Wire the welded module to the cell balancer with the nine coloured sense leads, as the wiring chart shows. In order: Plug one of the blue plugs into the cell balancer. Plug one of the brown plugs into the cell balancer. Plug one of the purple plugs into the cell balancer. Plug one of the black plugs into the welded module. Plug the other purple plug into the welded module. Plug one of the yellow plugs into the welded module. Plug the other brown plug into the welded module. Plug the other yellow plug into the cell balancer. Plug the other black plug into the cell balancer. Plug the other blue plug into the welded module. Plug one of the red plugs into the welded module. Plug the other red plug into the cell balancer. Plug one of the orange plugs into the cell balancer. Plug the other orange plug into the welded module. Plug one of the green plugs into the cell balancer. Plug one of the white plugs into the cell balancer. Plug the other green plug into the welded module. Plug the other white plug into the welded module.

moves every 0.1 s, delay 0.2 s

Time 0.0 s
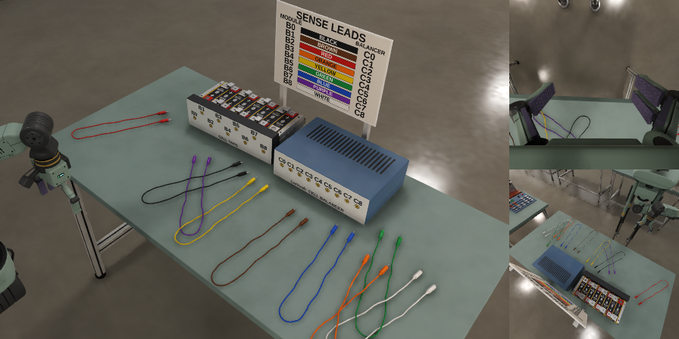C542 R372745491500600500420500561120e290718472

hold
B503500500
B510499499
B520498498
B531497498
B540497497
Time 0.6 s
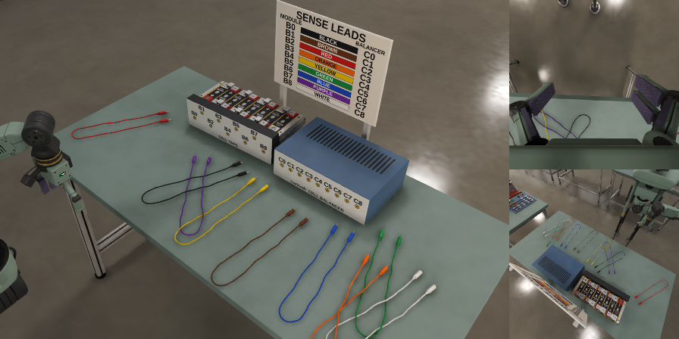C542 R373745493500600500421500561120e291718473

B548496497
B555495496
B561495495
B564495495
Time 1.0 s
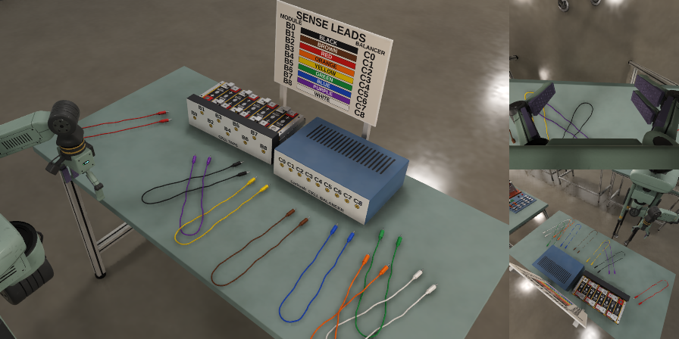C542 R389745508500600500421500561120e307718490

B567494495
B569494495
B568494495
B566494495
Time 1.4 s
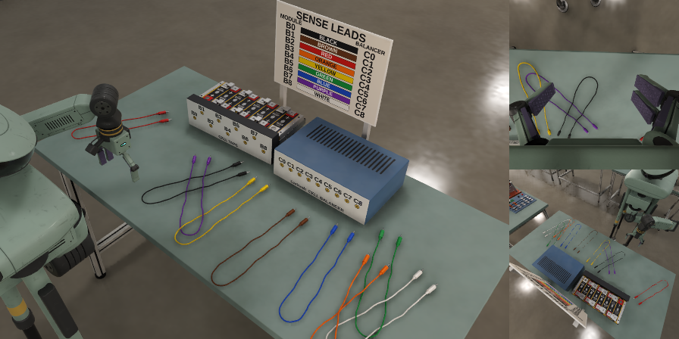C542 R411745528500600500422500563120e329718511

B562495495
B558495496
B553495496
B544496497
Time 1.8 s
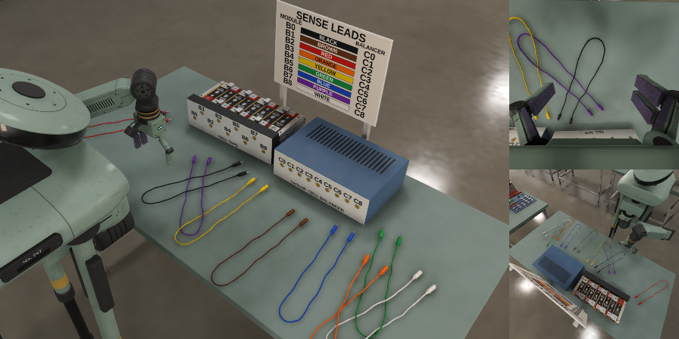C542 R432745547500600500423500564120e349718532

B536497497
B526498498
B516499499
B507500500
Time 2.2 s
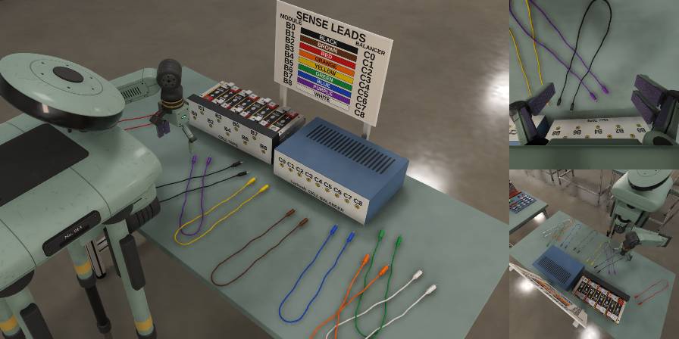C542 R444746559500600500424500564120e362718543

hold
hold
hold
hold
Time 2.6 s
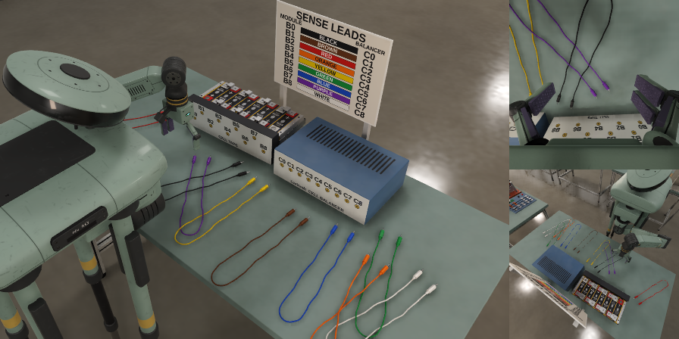C542 R445745560500600500424500564120e363718545

hold
R501500499
R503500497499500499500
R505500495497501498500
R508501492496501497500e502499501
R512501489495501497500e502496501
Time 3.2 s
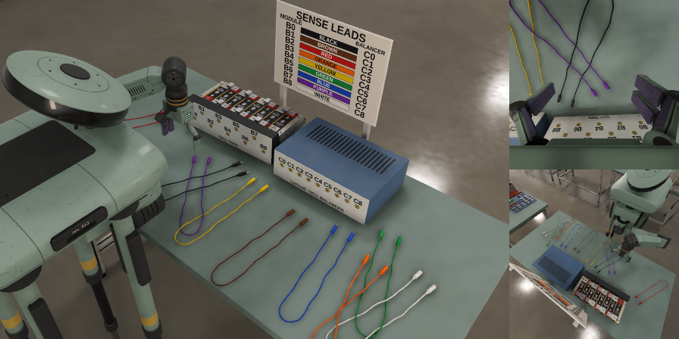C542 R446745559501600499424501565120e363718545

R514500485493501496500e503497502
R517499482491501494500e504499503
R519498479490501494500e504499504
R521496475489501493500e505498504
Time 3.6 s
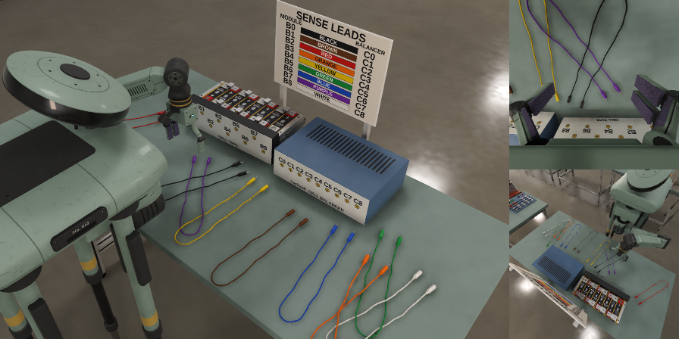C542 R451746554506599490425511565120e364717546

R523494472487500492500e505499504
R524492470485500492500e506498504
R526489466482499492500e507497505
R527485464481498492500e508498506
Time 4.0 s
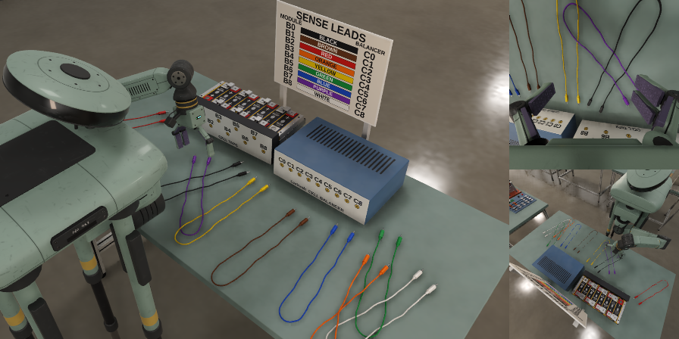C542 R460744544515596476427527563120e366716547

R527480462479498492500e508498506
R527476462477497493500e509498506
R529470461475496493500e510498507
R528466462474495494500e511498507
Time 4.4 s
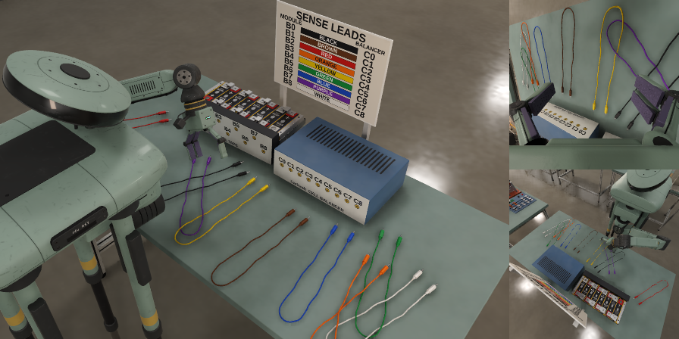C542 R473736527528581449431554548120e371714551

R529461464471493496500e510498507
R530457468469492498500e511498507
R530453473468491499500e511499507
R531449478467490501500e512498507
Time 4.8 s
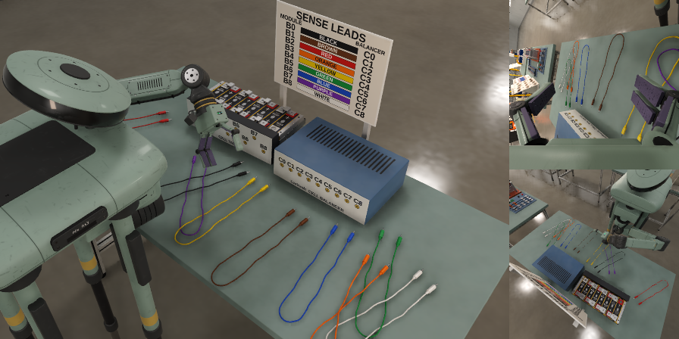C542 R485721512538554425432572517120e376712554

R533448485466489503500e513497507
R535449493464488506500e513498507
R537451501463487509500e514498507
R540455509463487512500e514497507
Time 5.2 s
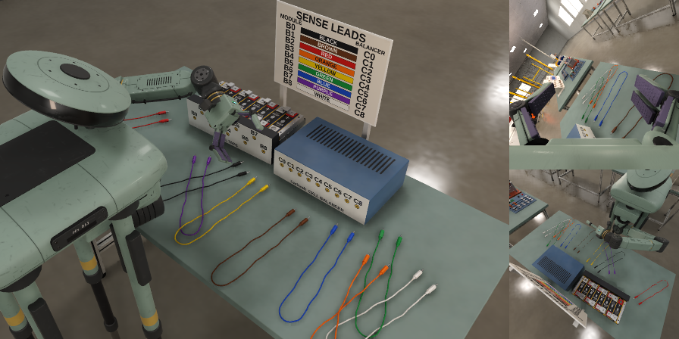C542 R499700504549517415431568473120e381710556

R542462516462486514500e515498507
R544470523462486517500e515499507
R544481527463487520500e515498506
R546493530463487523500e516496505
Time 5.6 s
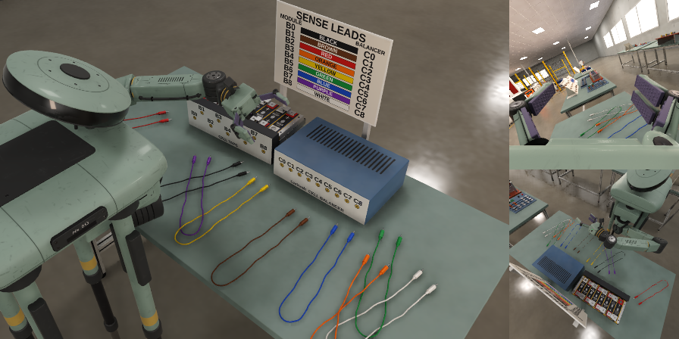C542 R517682508565483426431527433120e388707559

R546505531463487526500e516497505
R544518530463488528500e516499506
R541530527462488531500e518499506
R539541523461489535500
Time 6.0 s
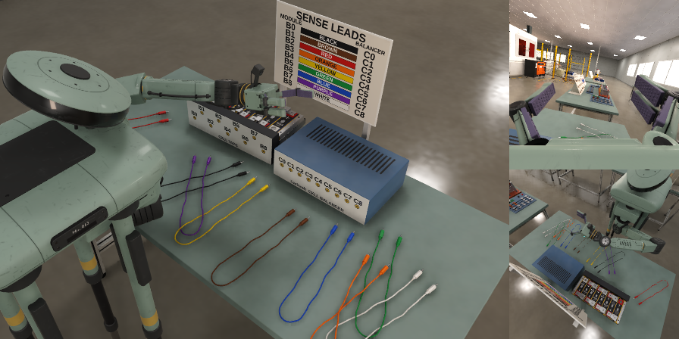C542 R534680520582475449443472423120e394705561

R535551518457490540500
R531557512451490543500
R524554504449490544500
R518546497450489542500e532505508
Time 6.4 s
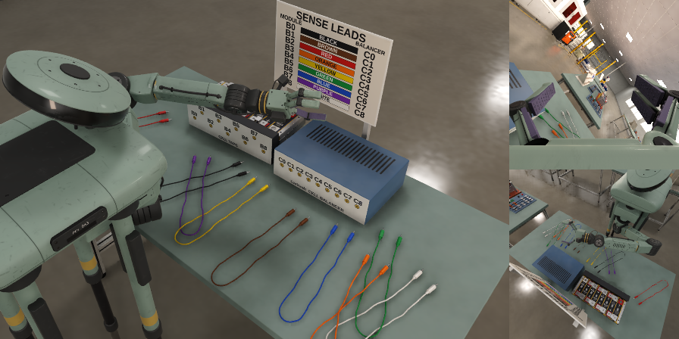C542 R552699530597502474492408461120e406704564

R512537492455488537500e532505506
R508529489460487534500e532504504
R506523487464486533500e533502502
R505518486468485530500e533501500
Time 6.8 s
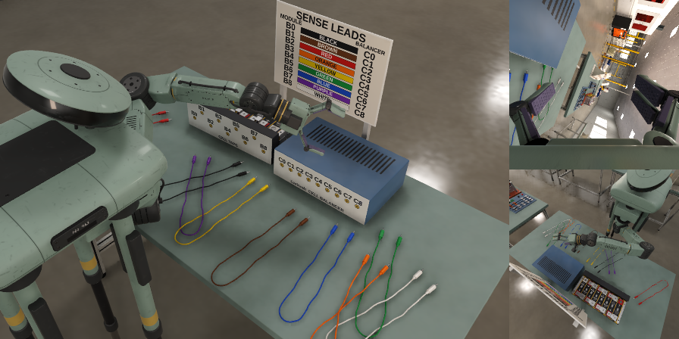C542 R559718529589539474546418534120e420707568

R505516485472484529500e534504500
R504514485475483528500e536503498
R504512486479482527500e536500495
R504509486482481526500e536499493
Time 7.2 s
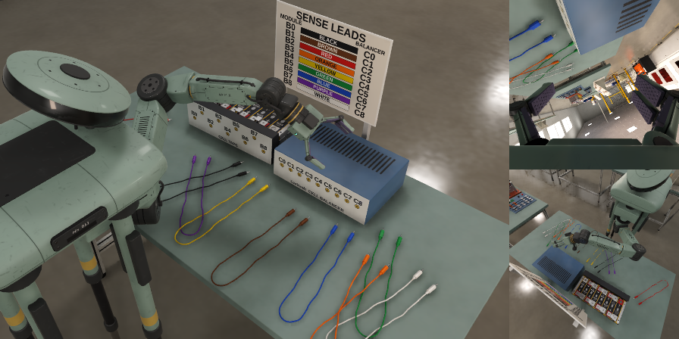C542 R561726522573561468559468574120e435709568

R504507487485481525500e536499491
R505506488488480524500e536498489
R504505489491479522500e534497488
R504503489494478520500e532497487
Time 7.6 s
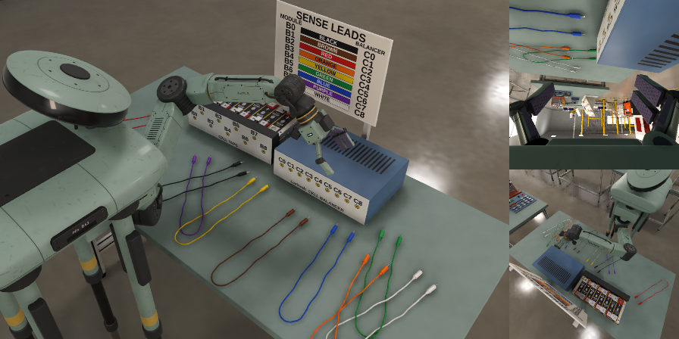C542 R563730517555577468539511592120e450708565

R503501489495478519500e530497486
R502501489496478518500e531497484
R502500490497478516500e528497484
R501498490498478515500e527497483
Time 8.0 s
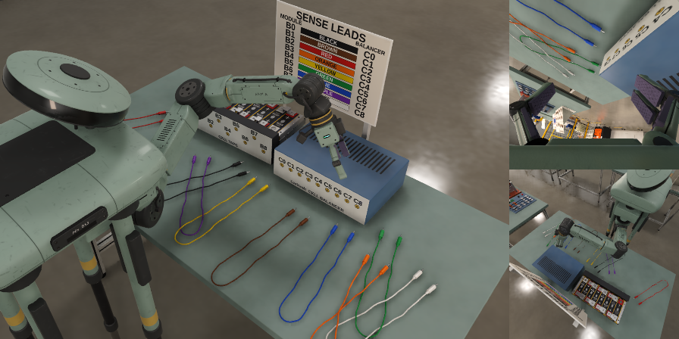C542 R565731512540588474502527596120e463707559

R499497491500479514500e525497483
R498497491501480513500e523497483
R498497490501481512500e521497483
R498497491501481511500e519498484
